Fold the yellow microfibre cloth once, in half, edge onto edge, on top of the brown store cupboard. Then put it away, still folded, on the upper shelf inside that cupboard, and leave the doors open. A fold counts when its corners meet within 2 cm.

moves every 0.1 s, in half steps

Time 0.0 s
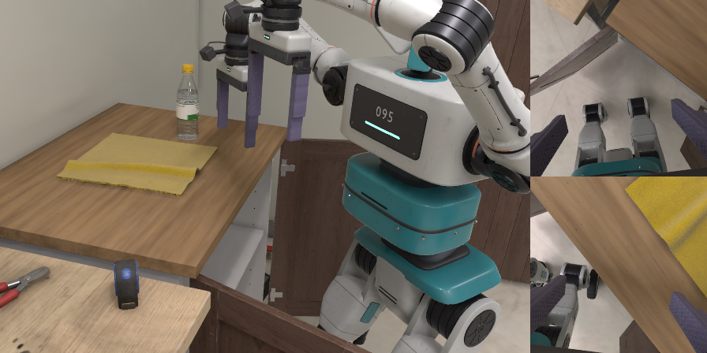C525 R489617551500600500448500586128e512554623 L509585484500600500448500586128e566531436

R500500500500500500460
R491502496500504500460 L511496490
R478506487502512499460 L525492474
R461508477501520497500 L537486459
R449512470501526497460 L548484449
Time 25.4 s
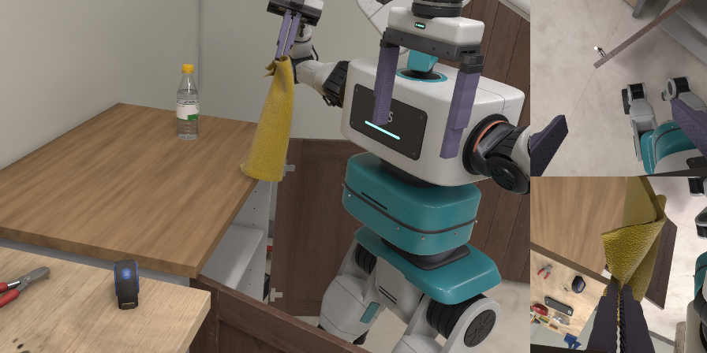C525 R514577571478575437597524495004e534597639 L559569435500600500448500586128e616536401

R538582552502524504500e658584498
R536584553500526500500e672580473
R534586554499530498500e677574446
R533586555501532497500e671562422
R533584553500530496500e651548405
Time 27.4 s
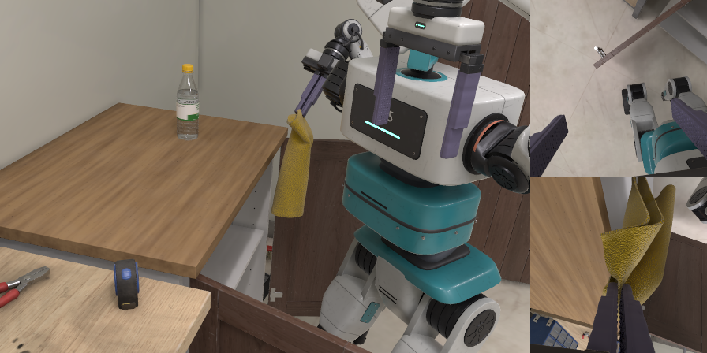C525 R529616596455575452586521453004e601625611 L559569435500600500448500586128e616536401

hold
hold
hold
hold
hold
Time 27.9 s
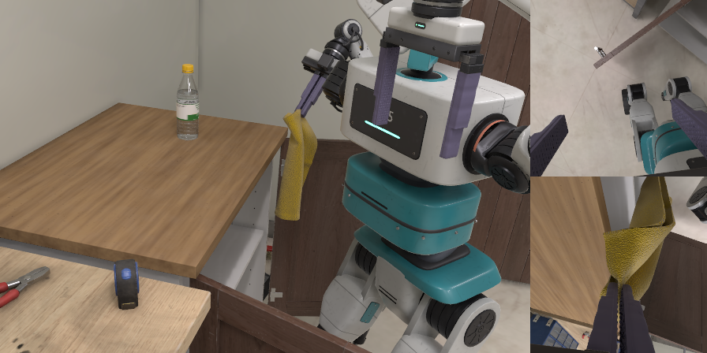C525 R529616596455575451586521453004e601625610 L559569435500600500448500586128e616536401

hold
hold
hold
hold
hold
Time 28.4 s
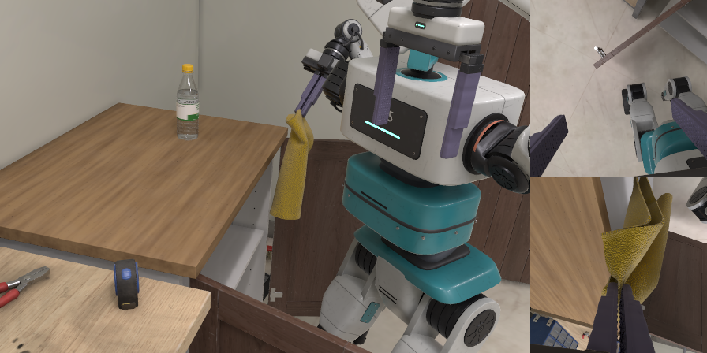C525 R529616596455575451586521453004e601625610 L559569435500600500448500586128e616536401

hold
hold
hold
hold
hold
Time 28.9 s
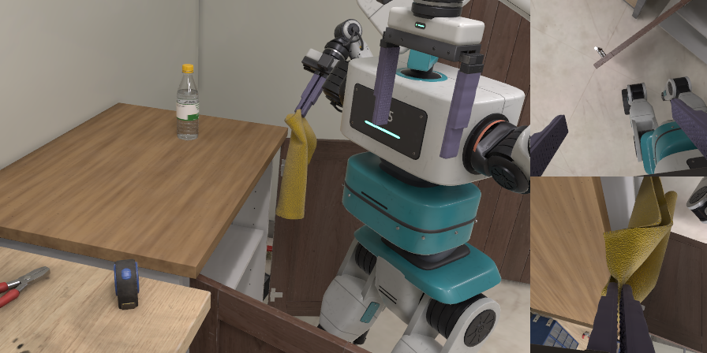C525 R529616596455575451586521453004e601625610 L559569435500600500448500586128e616536401

hold
hold
hold
hold
hold
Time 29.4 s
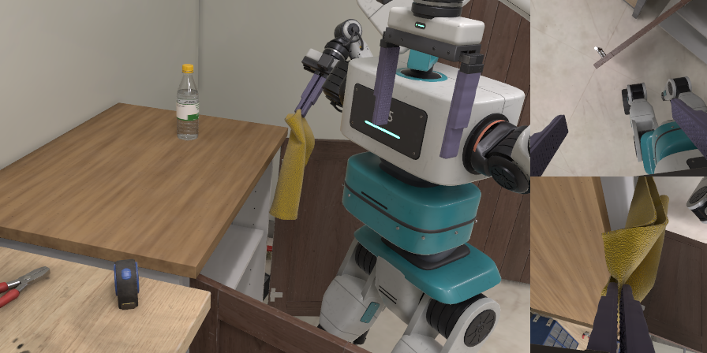C525 R529616596455575451586521453004e601625610 L559569435500600500448500586128e616536401

hold
hold
hold
hold
hold
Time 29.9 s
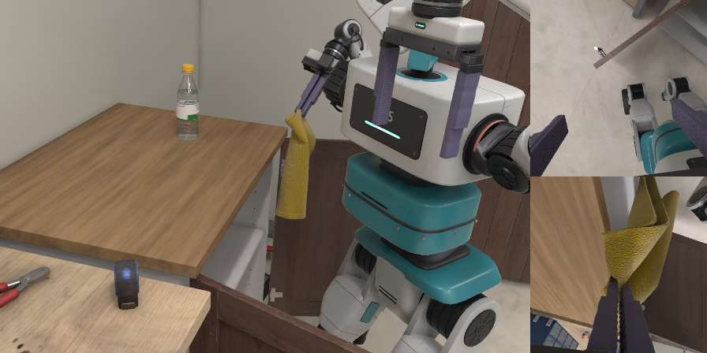C525 R529616596455575451586521453004e601625610 L559569435500600500448500586128e616536401

hold
hold
hold
hold
hold
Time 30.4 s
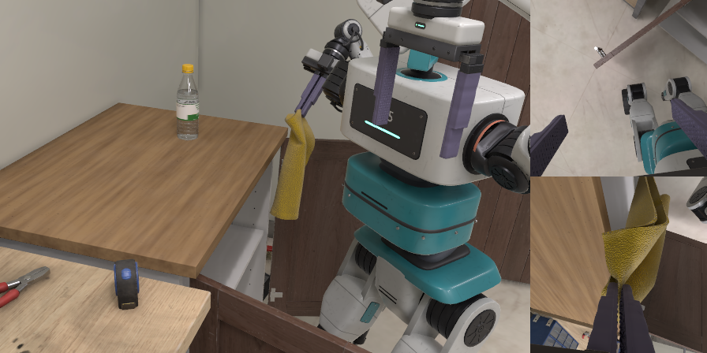C525 R529616596455575451586521453004e601625610 L559569435500600500448500586128e616536401

hold
hold
hold
hold
hold
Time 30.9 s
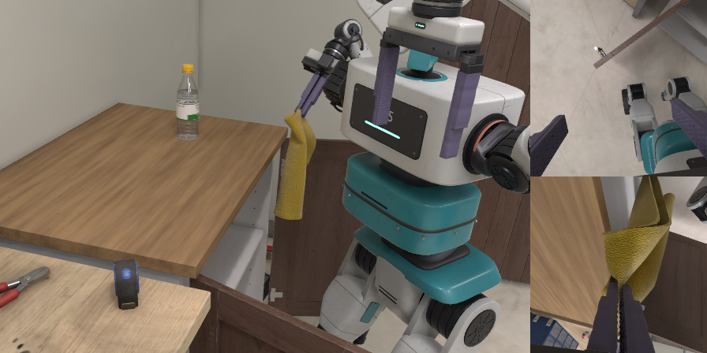C525 R529616596455575451586521453004e601625610 L559569435500600500448500586128e616536401

hold
hold
hold
hold
hold
